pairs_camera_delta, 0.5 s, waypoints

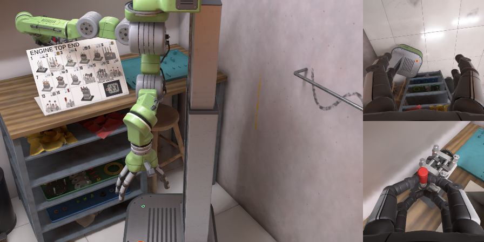R -645 -391 2008, 18 17 97, 96 16 -21, 12, tips 18 -14 146, 18 14 146, -18 5 145, -18 -5 146. L -122 209 1254, -3 84 54, -92 20 -35, 126, tips 18 74 147, 18 -74 147, -18 -74 147, -18 74 147. Base. Camera 1782, 2 -84 -54

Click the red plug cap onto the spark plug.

R: position x=+0 y=+10 z=+7 grip=-11 thumb thumb_x=+0 thumb_y=+14 thumb_z=-6 index index_x=+0 index_y=-20 index_z=-9 middle middle_x=+0 middle_y=-17 middle_z=-9 ring ring_x=+0 ring_y=+17 ring_z=-9 | L: position x=+0 y=+0 z=+0 | base forward=+0 left=+0 turn_left=+0.0
